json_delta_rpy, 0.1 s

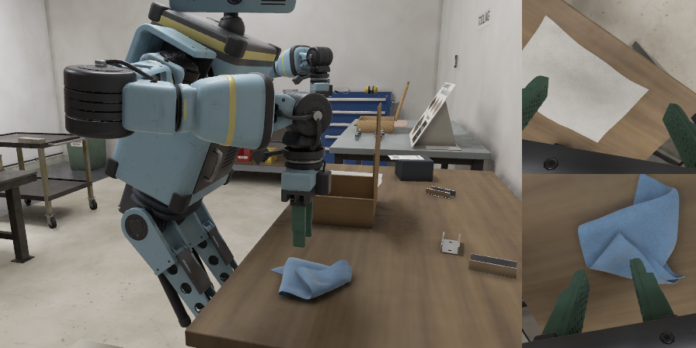R 379 -411 107, 0 0 -100, 1 100 0, 40. L 255 431 224, 0 0 -100, -36 93 0, 110. Base. Camera 525 -1093 378, -30 93 -23, 95 30 -1

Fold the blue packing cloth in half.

{"right": {"position": {"x": 2.1, "y": 6.4, "z": 0.0}}, "base": {"forward": -2.6, "left": -5.8, "turn_left": 0.1}}
